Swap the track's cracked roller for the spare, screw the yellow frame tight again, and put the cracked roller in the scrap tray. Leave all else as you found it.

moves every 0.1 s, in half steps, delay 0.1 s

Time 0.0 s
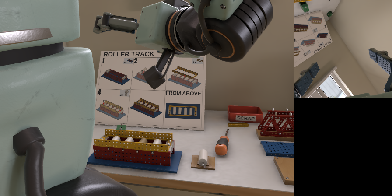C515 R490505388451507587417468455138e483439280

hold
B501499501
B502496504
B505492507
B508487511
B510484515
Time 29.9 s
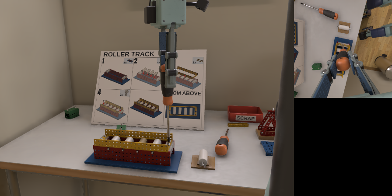C515 R511530405500600500511500401031e550440329

R497500501500524500500
R500500500
hold
hold
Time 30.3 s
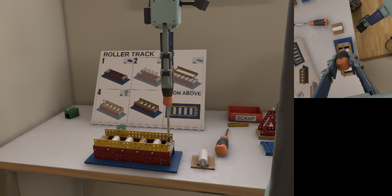C515 R511530405500600500481500402031e550440329

hold
R500510500
R499520502500492500500
R499514502500452500500
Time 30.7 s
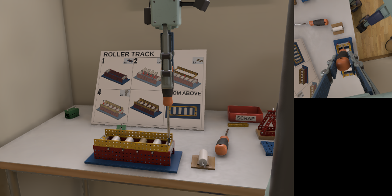C515 R511531405500600500481500402031e549440329

R500510500500410500500
R500510500500390500500
R500510500500386500500
R498510499498384499500
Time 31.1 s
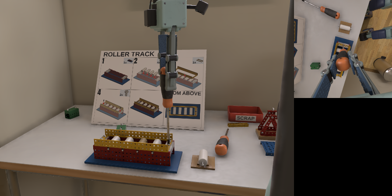C515 R510531406500600501536501407031e549440330

R500510500498386499500
R501510498500384500500
R501510498500386500500
R501510498498386499500
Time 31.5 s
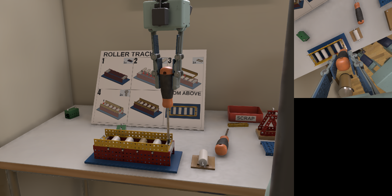C515 R510531405499600500595501468031e549440330

R500510500498384499500
R501510498500384500500
R501510498500386500500
R501510498500388500500
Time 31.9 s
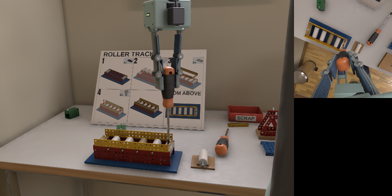C515 R510531405499600500585501552031e549440330

R501510498499388497500
R502510501498386499500
R502510501498386499500
R503510499500384500500
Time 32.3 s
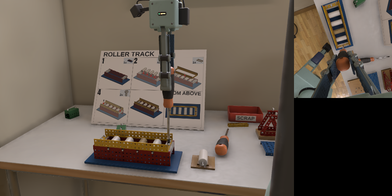C515 R511531405500600499505501600031e549440330

R503510499500386500500
R502510501500386500500
R500510500501388498500
R500510500501386498500
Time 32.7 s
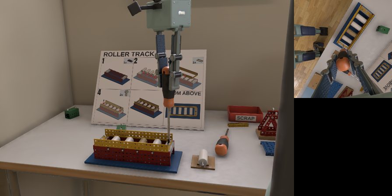C515 R511531405500600500427500569031e549440330

R502508501500394500500
R502500501500432500500
R500490500500484500500
R500488500500544500500
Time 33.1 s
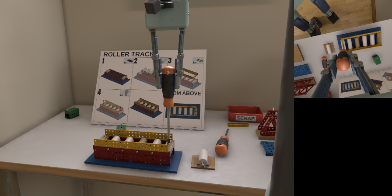C515 R511531405500600500401500515031e550440329

R500494500500590500500
R500500500501610498500
R500500500499614497500
R498500499500614500500
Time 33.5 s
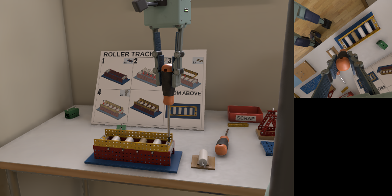C515 R511530405500600500424500565031e550440329

R498500499500612500500
R501498498500610500500
R500500500500612500500
R500500500500612500500
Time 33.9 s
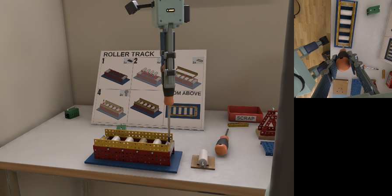C515 R511529405500600500501500600031e549440329

R498500499500614500500
R498500499500614500500
R499500502500614500500
R499500502500612500500
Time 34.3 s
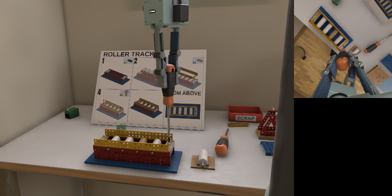C515 R510530405500600500577500564031e549440329

R500500500500612500500
R500500500501614498500
R502498501501614498500
R501500503500614500500
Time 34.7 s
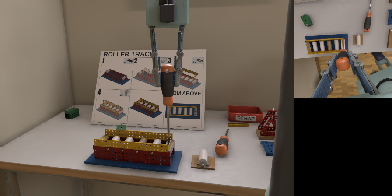C515 R510530405500600500599500484031e549440329

R500500500500614500500
R500500500500612500500
R500498500500612500500
R502500501500614500500
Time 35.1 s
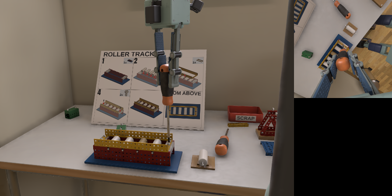C515 R510530406500600500552500414031e549440330

R502500501501606498500
R500500500501564498500
R498500499500522500500
hold
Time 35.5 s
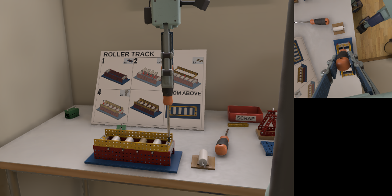C515 R511530406500600500483500401031e549440330

hold
R500510500
R500520500500492500500
R500514500502452501500
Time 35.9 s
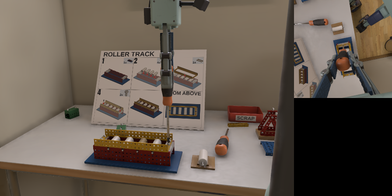C515 R511530406500600500481500402031e549440330

R500510500500410500500
R500510500500392500500
R500510500500386500500
R500510500500386500500
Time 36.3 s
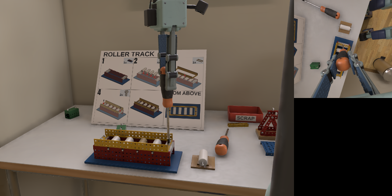C515 R510531406500600500537500407031e549440330

R500510500500384500500
R500510500500386500500
R500510500500386500500
R500510500500386500500
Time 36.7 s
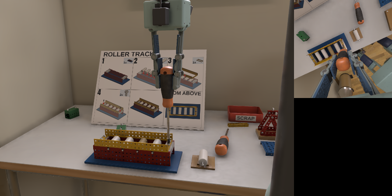C515 R510531405499600500595501468031e549440330

R500510500500386500500
R500510500500384500500
R500510500500384500500
R501510498500386500500
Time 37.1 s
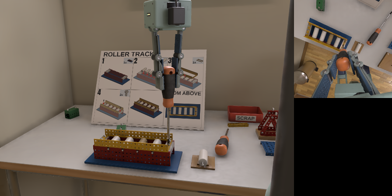C515 R510531405499600500586501552031e549440330

R501510498500386500500
R500510500500388500500
R500510500498386499500
R500510500500384500500
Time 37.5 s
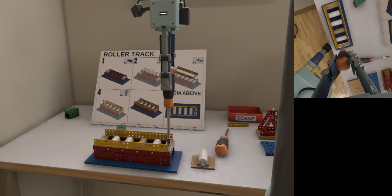C515 R511531405500600500517500599031e549440330

R503510499500386500500
R502510501500386500500
R502510501498386499500
R500510500500386500500
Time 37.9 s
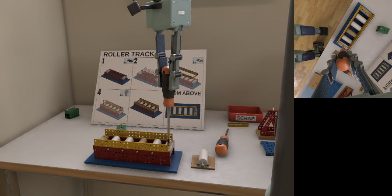C515 R511531405500600500435500576031e549440330

R500508500500392500500
R500500500501434498500
R500490500500486500500
R502488501500544500500
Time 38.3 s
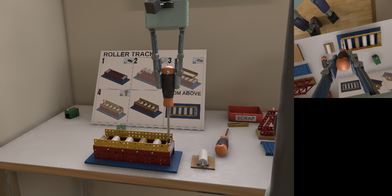C515 R511531405500600500401500516031e549440329

R500494500500590500500
R498500499498608499500
R500500500498612499500
R500498500500614500500
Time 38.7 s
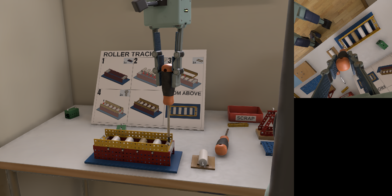C515 R511529405500600500424500565031e550440329

R498500499501612498500
R498500499501612498500
R500500500500612500500
R500500500500612500500
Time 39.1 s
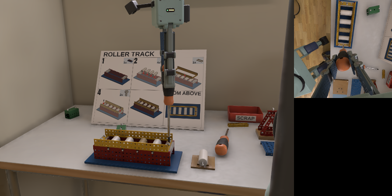C515 R510529405501600500501500600031e549440329

R500500500500614500500
R499500502500614500500
R500498500500614500500
R498500499500614500500
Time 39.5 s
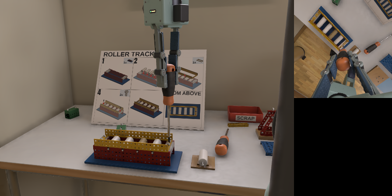C515 R511529405500600500576500565031e549440329

R498500499500614500500
R499500502500614500500
R501500503500612500500
R502500501500614500500
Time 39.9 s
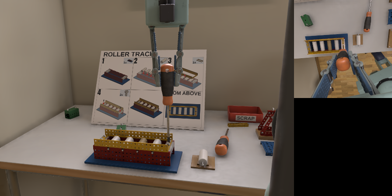C515 R510529405500600500599500484031e549440329

R502500501501614498500
R500498500501614498500
R500500500500612500500
R500500500500612500500
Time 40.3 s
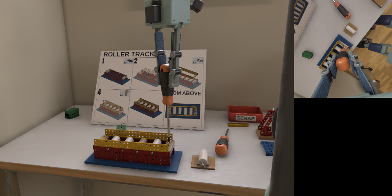C515 R510529406500600500551500414031e549440329

R500500500500604500500
R500498500500564500500
R501498498500522500500
R500500500
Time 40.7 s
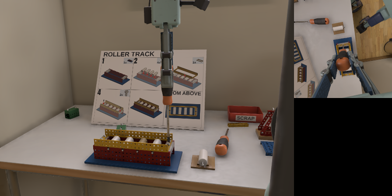C515 R510529406500600500483500401031e549440330

hold
hold
hold
R502510501
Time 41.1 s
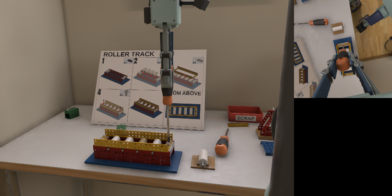C515 R510529406500600500481500402031e549440330

R502520501500494500500
R500516500500454500500
R498510499502408501500
R498510499500388500500
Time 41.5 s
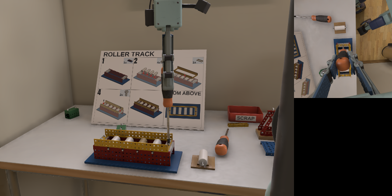C515 R511531406500600500506500400031e549440330

R499510502500388500500
R500510500500386500500
R500510500500386500500
R498510499500386500500
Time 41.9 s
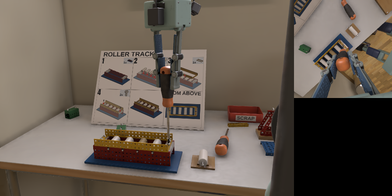C515 R511531406499600500580501439031e549440330

R498510499500386500500
R500510500500386500500
R500510500500384500500
R500510500500386500500
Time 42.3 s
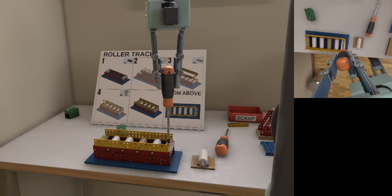C515 R510531405499600500598501521031e549440330

R500510500500386500500
R500510500500386500500
R500510500501386498500
R500510500501386498500
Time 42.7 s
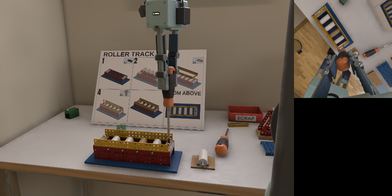C515 R510531405500600500547500588031e549440330

R502510501500386500500
R502510501500384500500
R500510500501386498500
R500510500501384498500
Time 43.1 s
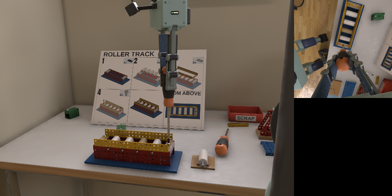C515 R511531405500600500453500588031e549440330

R502510501500386500500
R502510501500386500500
R502508501500392500500
R500500500501434498500
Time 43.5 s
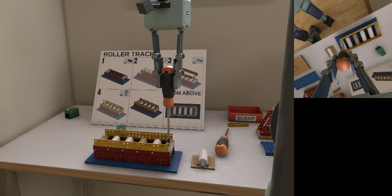C515 R511531405500600500406500533031e549440330

R500490500501484498500
R500488500501544498500
R500492500500590500500
R500500500500608500500
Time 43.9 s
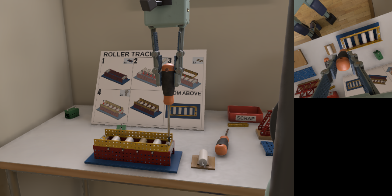C515 R511529405501600501408500539031e550440329

R500500500500610500500
R498500499500614500500
R497500501500614500500
R499500502500614500500
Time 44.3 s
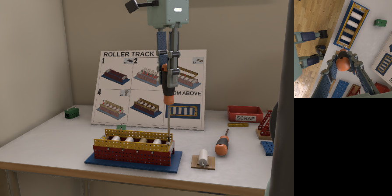C515 R511529405500600500469500595031e550440329

R500500500500612500500
R498500499500612500500
R498500499500614500500
R500500500500612500500
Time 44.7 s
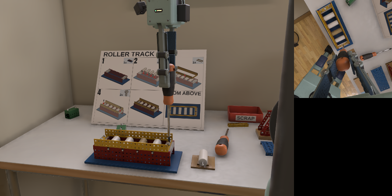C515 R510529405500600500552500585031e549440329

R500500500500612500500
R499498502500614500500
R499498502500614500500
R502500501500614500500
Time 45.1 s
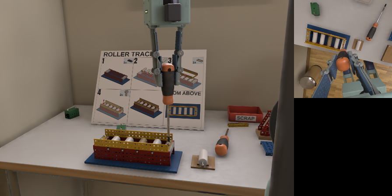C515 R510529406500600500600500505031e549440330

R502500501500612500500
R500500500500612500500
R500500500500612500500
R502500501500614500500
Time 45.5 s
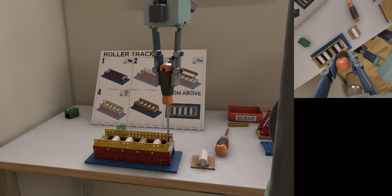C515 R510529406500600500576500435031e549440330

R502500501500614500500
R500500500501612498500
R500500500501606498500
R500498500500564500500
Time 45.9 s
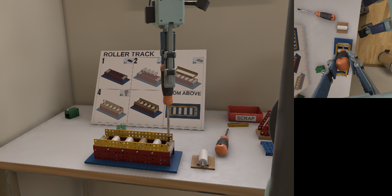C515 R511529406500600500491500400031e549440330

R501498498500522500500
hold
hold
R500512500
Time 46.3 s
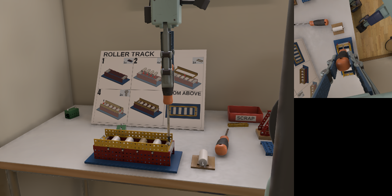C515 R511529406500600500481500402031e550440329

R500522500500492500500
R499516502500452500500
R500510500500410500500
R500510500500390500500
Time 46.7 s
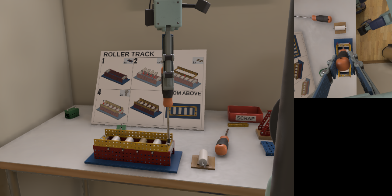C515 R511531406500600501507501400031e549440330

R500510500500388500500
R500510500500386500500
R500510500498386499500
R500510500498386499500
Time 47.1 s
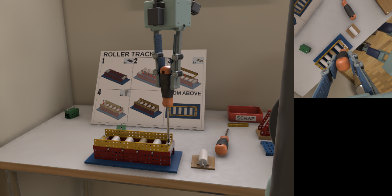C515 R511531406500600501580501439031e549440329

R500510500498386499500
R501510498500386500500
R501510498500386500500
R500510500498384499500
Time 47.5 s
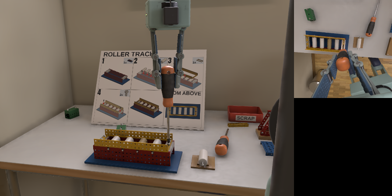C515 R510531405499600501595501532031e550440329

R500510500498386499500
R501510498500386500500
R501510498500384500500
R502510501501386498500
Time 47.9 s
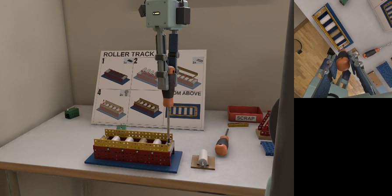C515 R510531405499600500547500588031e549440329

R502510501499384497500
R502510501500386500500
R502510501500388500500
R502510501500388500500
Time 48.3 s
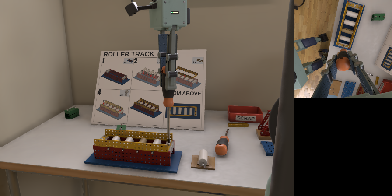C515 R511531405500600500463500593031e549440330

R502510501500386500500
R502510501500386500500
R502508501501392498500
R502500501501432498500
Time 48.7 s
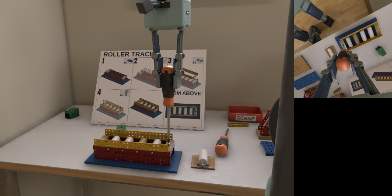C515 R511531405500600500403500524031e549440330

R502490501500484500500
R502488501500544500500
R500492500501590498500
R498500499501610498500
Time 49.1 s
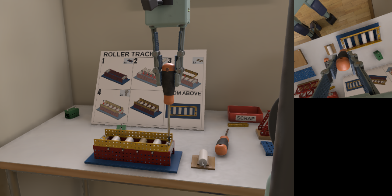C515 R511529405500600500412500548031e550440329

R498500499500612500500
R498500499500614500500
R500500500500614500500
R500500500500612500500
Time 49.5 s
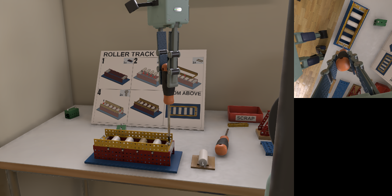C515 R511529405500600500470500595031e550440329

R500500500500610500500
R499500502500612500500
R499500502500614500500
R500500500500612500500
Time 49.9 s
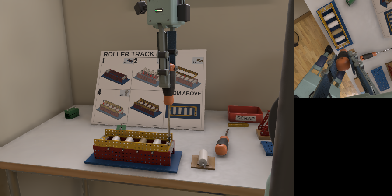C515 R511529405500600500553500585031e550440329

R500498500500612500500
R499498502500614500500
R499500502500614500500
R500502500500612500500
